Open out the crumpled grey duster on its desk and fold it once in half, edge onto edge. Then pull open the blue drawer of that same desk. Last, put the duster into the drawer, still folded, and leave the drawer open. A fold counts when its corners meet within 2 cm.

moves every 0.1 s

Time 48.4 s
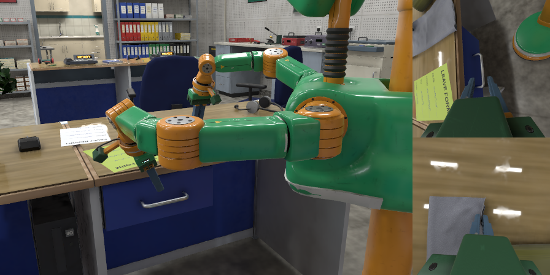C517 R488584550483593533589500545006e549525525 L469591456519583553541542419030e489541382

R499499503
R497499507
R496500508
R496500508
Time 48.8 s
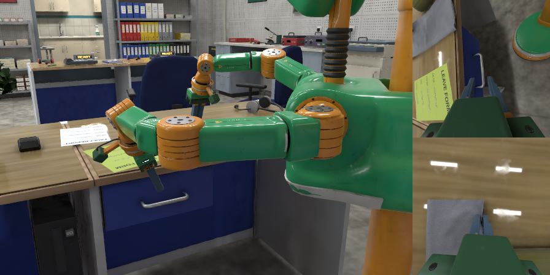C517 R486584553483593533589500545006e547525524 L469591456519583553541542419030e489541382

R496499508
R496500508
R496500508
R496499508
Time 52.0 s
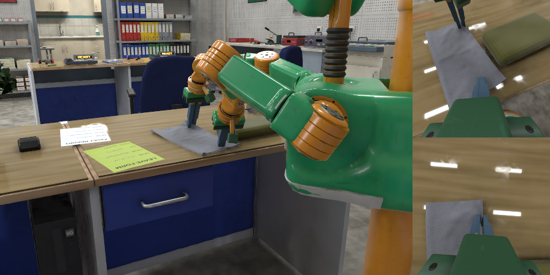C517 R484584558483593533589500545006e543527522 L509584507488575565598500518000e505517423

L501501499
hold
L500502499
R501499499500499500500
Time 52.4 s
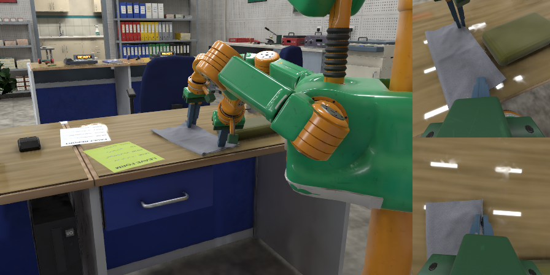C517 R484584558483593533589500545006e543527522 L509584508488575565598500518000e505517423

R499500502501498501500
R496500505502496501500
R496500507502495501500
R496499506502495501500
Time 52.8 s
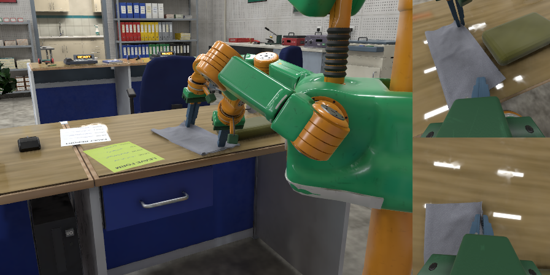C517 R482584561480592534586500550006e542528522 L509584508488575565598500518000e505517423

R495499506502496501500
R495499506502496501500
R496500506502495501500
R496499506502495501500
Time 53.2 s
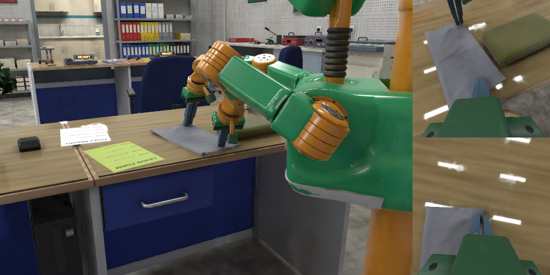C517 R480584564477591535583500556006e541529521 L509584508488575565598500518000e505517423

R498499504
hold
R500500499500500501500
hold
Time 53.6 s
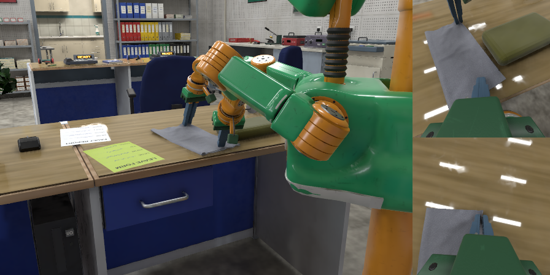C517 R479584565476591535582500557006e540530521 L509584508488575565598500518000e505517423

hold
R501499498
hold
R503494499501499500511
R506486499501498501500
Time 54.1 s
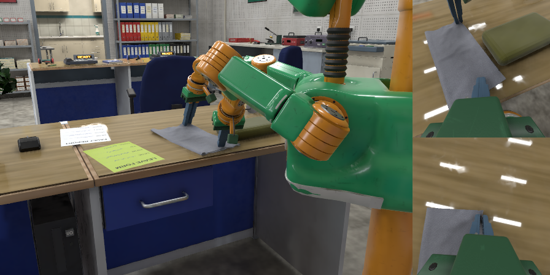C517 R480583565475590535582500558009e541529521 L509584508488575565598500518000e505517423

R509478499502497502519
R510472498503495502500
R508477497503495502500
R504489498
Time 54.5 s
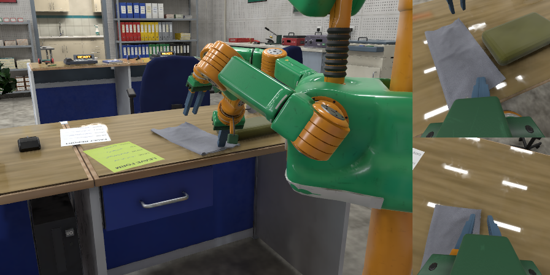C517 R483573564470588536578500563028e549524525 L509584508488575565598500517000e505517423

hold
R500500499
hold
R499502496500500500488
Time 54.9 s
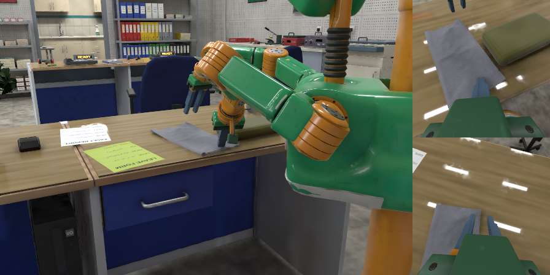C517 R483572564470588536578500563028e549524525 L509584508488575565598500518000e505517423

R495508492
R491513488500500500491
R490515487
R491514488500500500495
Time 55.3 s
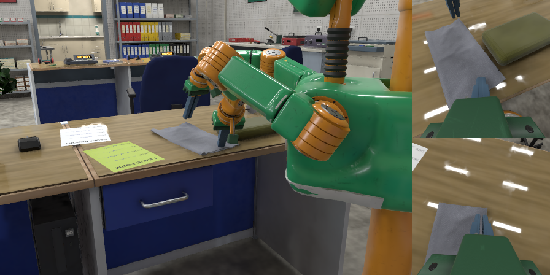C517 R479577560470588536578500563005e547526524 L509584508488575565598500518000e505517423

R494514491
R496515494
R499515497
R500511499500500500500
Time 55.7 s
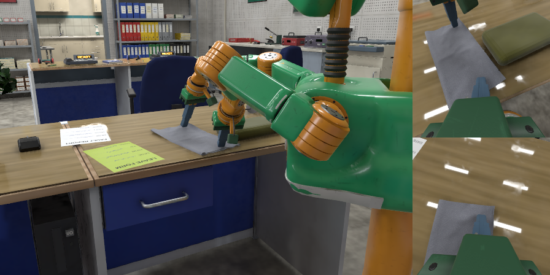C517 R477583558470588537578500563000e545528524 L509584508488575565598500518000e505517423

R501505499
hold
hold
R500502497 L501502497
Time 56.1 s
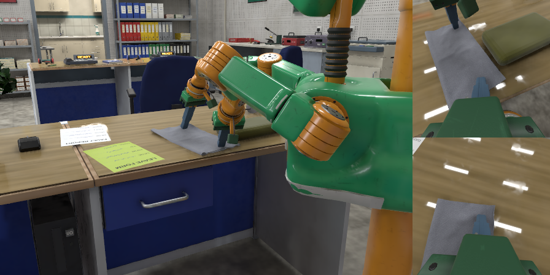C517 R477585558470588537578500563000e545528524 L509584507488575565598500518000e505517423

R499502494 L501501495
R499502492 L502501494
R499502492 L502501494
R499502492 L501501494
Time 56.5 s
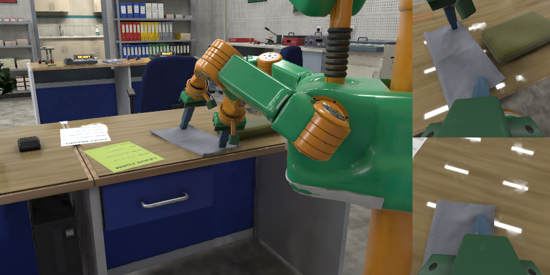C517 R477585556470588537578500563000e545528524 L510584506488575565598500518000e504516422

R499502492 L501501495
L501501496
hold
hold
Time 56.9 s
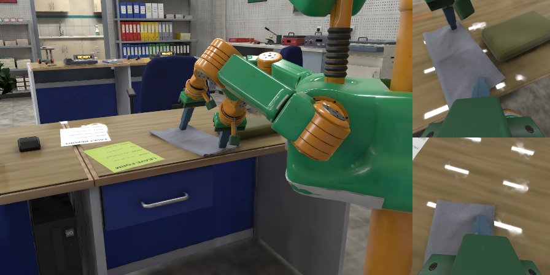C517 R476585554470588537578500563000e545528524 L510584505488575565598500518000e504516421

R500502498500502500500 L497501497500501500500
R500502498500503500500 L494501495500503500500
R499502498499503500500 L492501494500504500500
R499502499499504499500 L492501494500504500500
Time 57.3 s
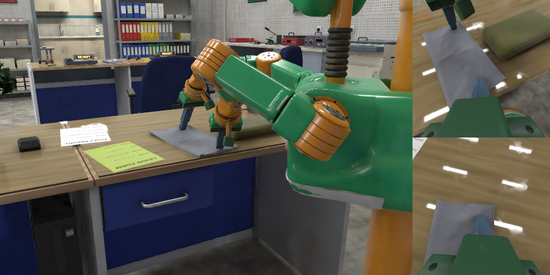C517 R476585554471588538580500560000e544528523 L507584503491575566599500513000e502516419

R499502499500504499500 L492501495500503500500
R500500499500504500500 L493501495500503500500
R501491502
R502482506500502500500 L498501498499501501500
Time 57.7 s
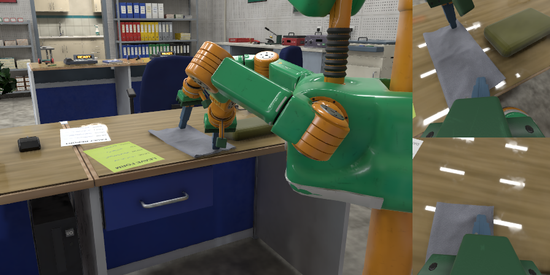C517 R476582555474588539583500556000e542527522 L505584502494575566600500510000e500517416

R505481511503507501500
R507487515506513503500
R508493519508518503500
R508496521509520503500
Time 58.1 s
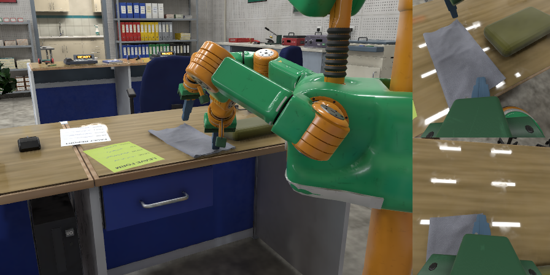C517 R479578562480584551592499538000e541525521 L505584502494575566600500509000e500517416

R508497521509521503500
R508497519508519504500
R506498511506512502500
R503499504503505501500
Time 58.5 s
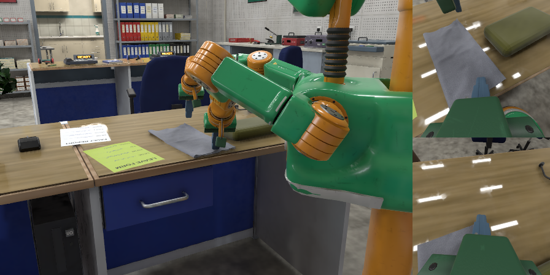C517 R481577569489578562598500517000e537527518 L505584502494575566600500509000e500517416

hold
hold
R499500497502488498510
R497500496503476496500
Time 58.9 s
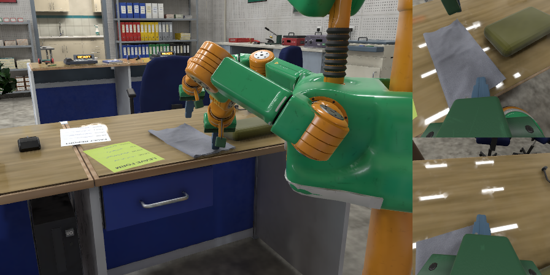C517 R480577569484577562596498528008e539526519 L505584502494575566600500509000e500517416

R497500496504472495500 L501501499
R496500495504471495506
R495500495504471495500
R496500495504471495505
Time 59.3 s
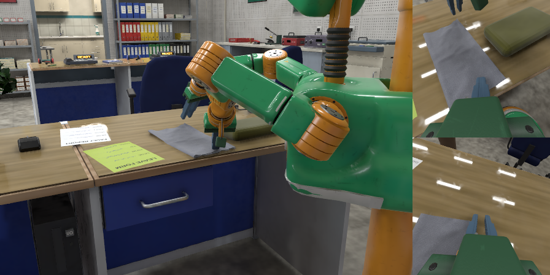C517 R479577567467575557579490560016e549526525 L505584502494575566600500509000e500517416

R496500495504471495500
R496501495504472495503
R497504496503477496500
R498508497502484498500
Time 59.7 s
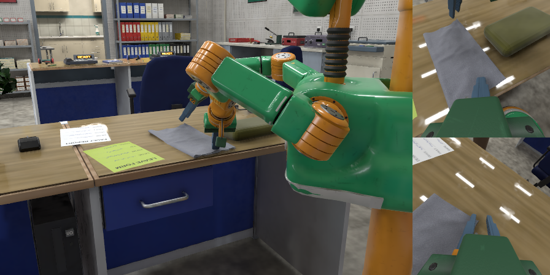C517 R477578565451576543547481586024e556528528 L505584502493575566600500509000e500517416

R499513498501491499500
R500515499
R501510499
hold
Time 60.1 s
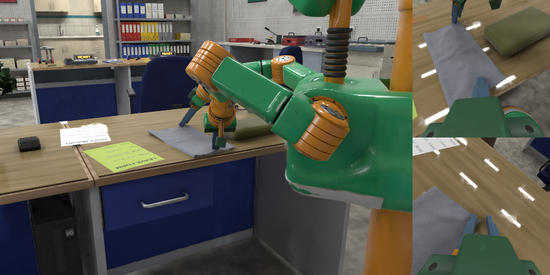C517 R476583565449576541542481589024e557530529 L505584502493575566600500509000e500517416

hold
hold
R502498498493501505506
R502496497487502509507
R502496495488502508500
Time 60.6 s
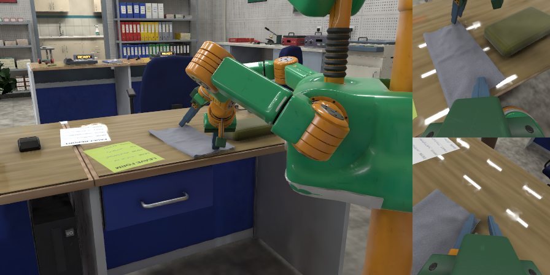C517 R477582565445576534545492589031e559531530 L505584502493575566600500509000e500517416

R501499493493501505500
R501504494
R500507496499500501491
R500505496
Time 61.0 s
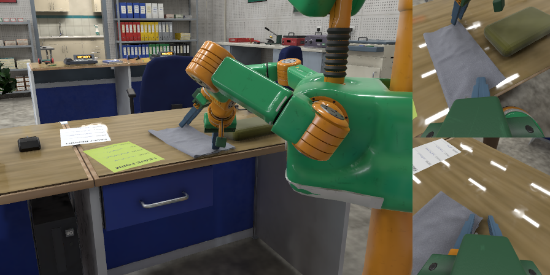C517 R477584563441575530546500589031e561533531 L505584502493575566600500509000e500517416

R499502495500500500481
R499501494
R498501494500500500495
R498501495
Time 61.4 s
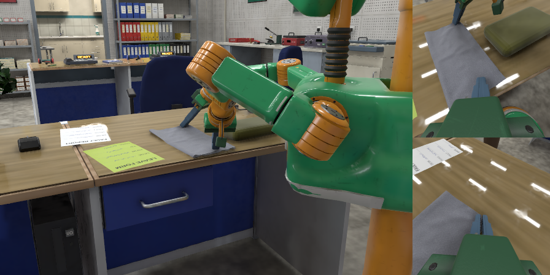C517 R476584561441575530546500589004e561533531 L505584502493575566600500509000e500517416

R499501496500500499495
R499501496
R499501496
hold
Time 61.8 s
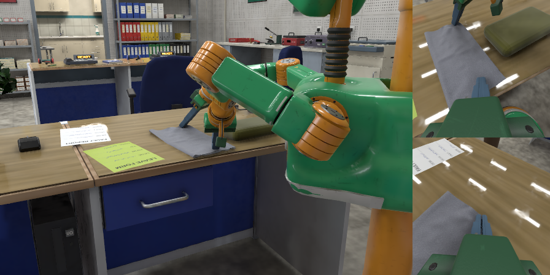C517 R476584560441575530546500589002e560532530 L505584502493575566600500510000e500517416

R500500498
R500495496
R499489493
R498484492
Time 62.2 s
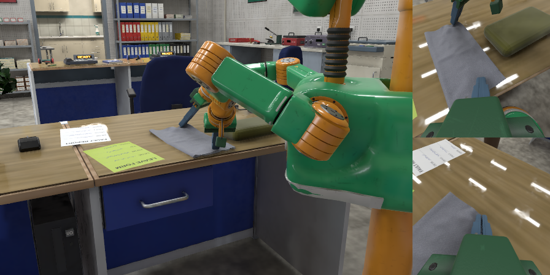C517 R475582559442576530546500589002e560532530 L505584502493575566600500509000e500517416

R498485493
R499490495
hold
hold
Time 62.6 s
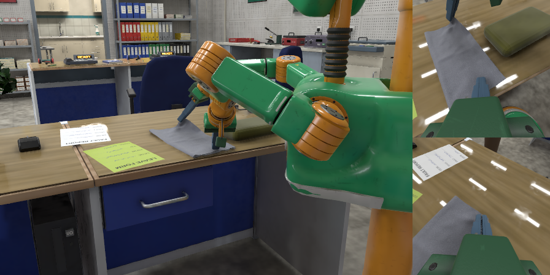C517 R474578557442576530546500589002e560530530 L505584502493575566600500509000e500517416

hold
R502505502
R503510505
R503512506
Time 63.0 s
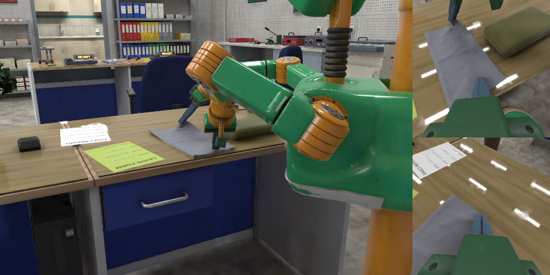C517 R475580558442576530546500589002e560531530 L505584502493575566600500509000e500517416

R503511505500500500516
R503507504
R503502504
R505497508
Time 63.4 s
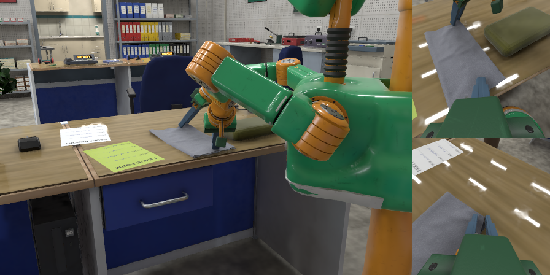C517 R476583561442576530546500589018e560532530 L505584502493575566600500509000e500517416

R508493511500500500508
R510488505
R510485495499503499503
R508490486496510494500e495486496
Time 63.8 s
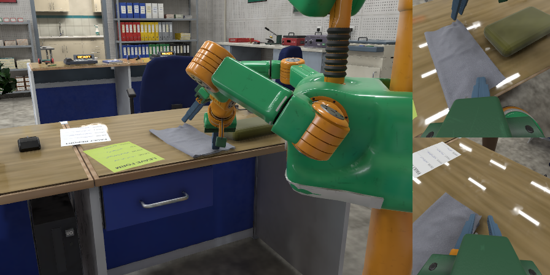C517 R479579563442576530547501588029e563532531 L505584502493575566600500509000e500517416

R506499483493516490500e479484493
R504505483493517489500
R503510486495514491500
R502514492497507495500
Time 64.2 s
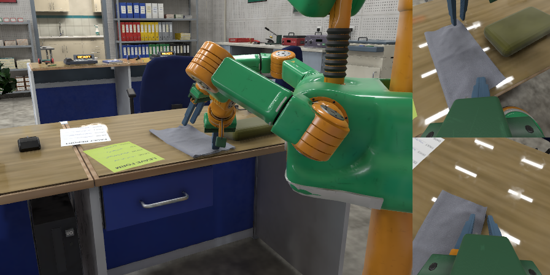C517 R481580557461586534565500576029e555527528 L505584502493575566600500509000e500517416

R501516497499502498503
R501511499
hold
hold
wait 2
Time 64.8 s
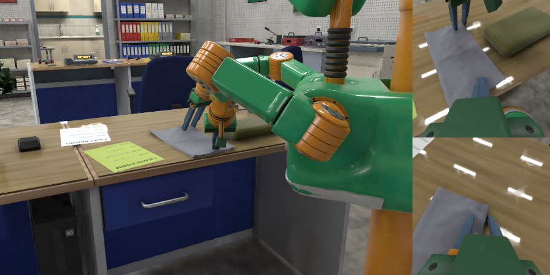C517 R481585556463586534567500574032e554528528 L505584502493575566600500509000e500517416

hold
R500502498500500500490
R499502497500500500480
R498502496
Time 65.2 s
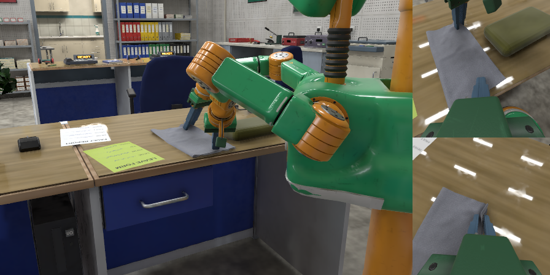C517 R481585555462586534567500574011e554528528 L505584502493575566600500509000e500517416

R498502497500500499495
R498502497
R498502497
R498502497
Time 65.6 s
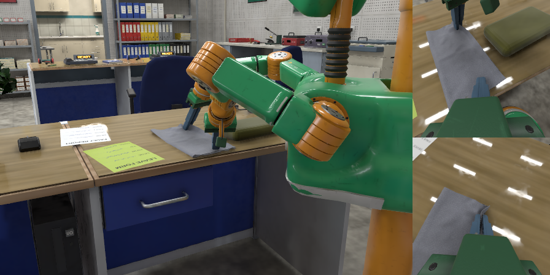C517 R480585554463586534567500574005e553528527 L505584502493575566600501509000e500517416

R499502497
hold
R499500498500499500500
R498491495501495502500
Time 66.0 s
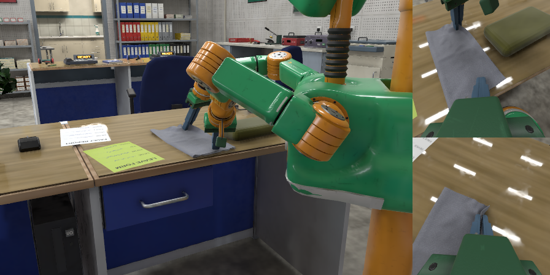C517 R479584554462586534566499575004e552527527 L505584502493575566600500509000e500517416

R496480492502490503500
R496473491502488504495
R496473491502489504500
R498483494502493502500
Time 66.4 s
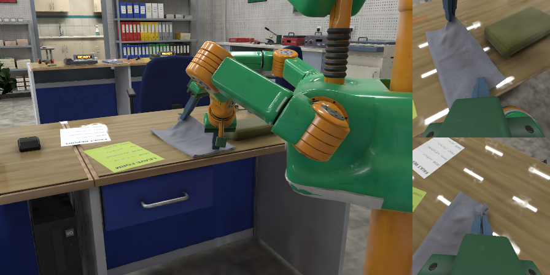C517 R477574551453583530554500584003e556526528 L505584502493575566600500509000e500517416

hold
hold
hold
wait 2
R504505506502500504500
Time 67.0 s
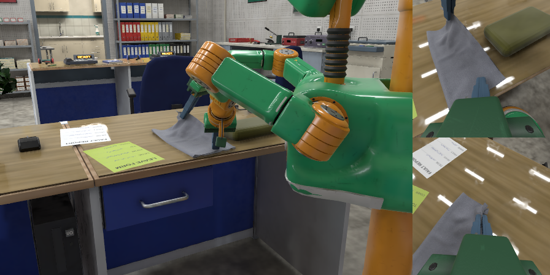C517 R477574551452583530553500585003e557525528 L505584502493575566600500509000e500517416

R506511513504500507500
R507513514504500507500
R506511509504500506500
R502509500
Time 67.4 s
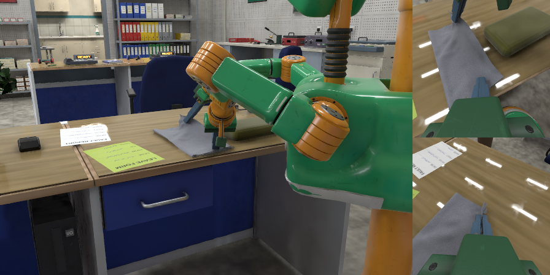C517 R480578555445576534553500585003e564530531 L505584502493575566600500509000e500517416

R499507492
R497505488
R497504486500500500500
R498504486
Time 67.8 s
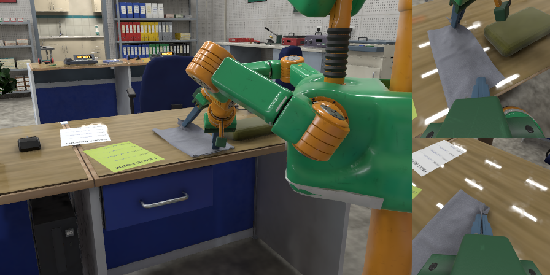C517 R479581551444575535553500585003e563531531 L505584502493575566600500509000e500517416

R498504486500500500500
R497504486
R497504487
hold
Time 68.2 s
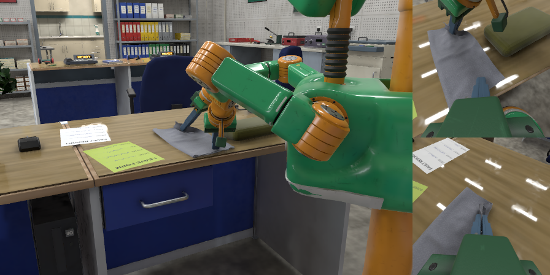C517 R477583546444575535553500585003e561530530 L505584502493575566600500509000e500517416

R500501496
hold
hold
hold
R501491501
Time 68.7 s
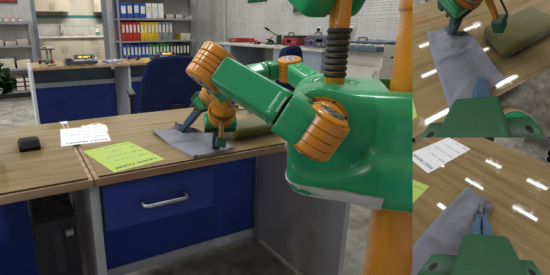C517 R477583545444576535553500585003e561530530 L505584502493575566600500509000e500517416

R501483504
R503486509498503497500e496490497
R505493515496505494500
R506498518495507493500
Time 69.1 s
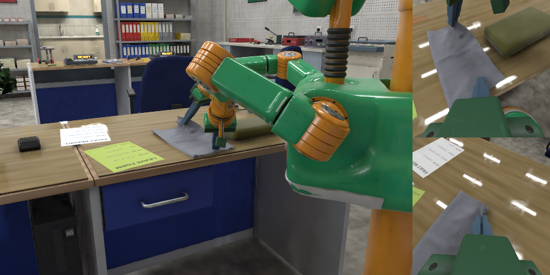C517 R479578551450580534557501582003e560527529 L505584502493575566600500509000e500517416

R506501518495507493500
R505501511497505495500
hold
R501499500
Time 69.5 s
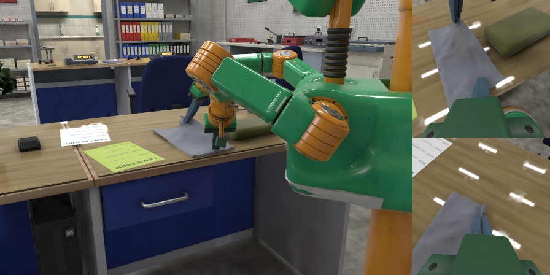C517 R480579555457584533562500579003e557526528 L505584502493575566600500509000e500517416

hold
hold
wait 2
R500507499
R500513499
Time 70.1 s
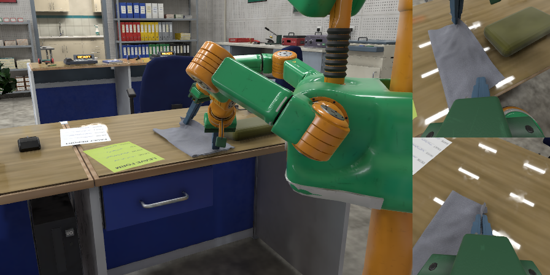C517 R480581555457584533562500579003e556527528 L505584502493575566600500509000e500517416

R499513496
R499509493500500500513
R501505496
R504502502500500500526
